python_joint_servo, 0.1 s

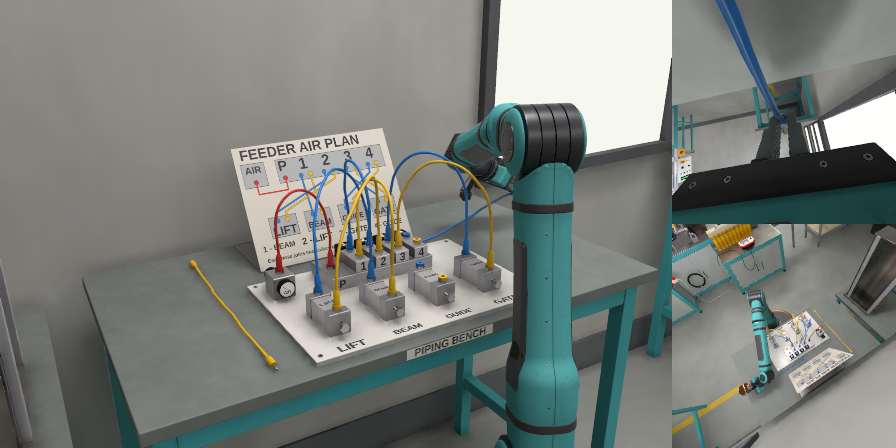R joints 14 6 104 -61 57 94, 720 -338 92, 16 -80 -58, 98 20 0, 11. Camera -724 596 623, 90 -27 -35, -29 -96 -3
arm.servo_j([0.251, 0.110, 1.822, -1.061, 1.000, 1.637])
arm.gripper.move(0.011)

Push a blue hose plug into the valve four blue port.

arm.servo_j([0.286, 0.084, 1.719, -0.984, 1.054, 1.437])
arm.gripper.move(0.000)
